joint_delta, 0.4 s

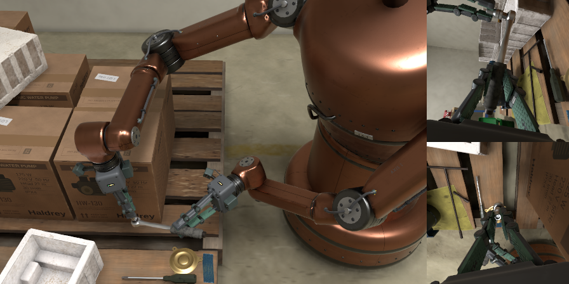R joints 61 60 -35 96 74 -89 72, 725 -323 238, -9 15 -98, -54 -84 -8, 13. L joints 57 -5 -87 54 -56 -84 19, 642 -200 200, 99 -4 -12, -12 12 -99, 25. Torso joints 5. Camera 1014 328 1172, -48 -52 -71, -73 69 -1

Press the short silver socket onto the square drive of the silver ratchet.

R500498498496498501498488 L500499500497497498506475
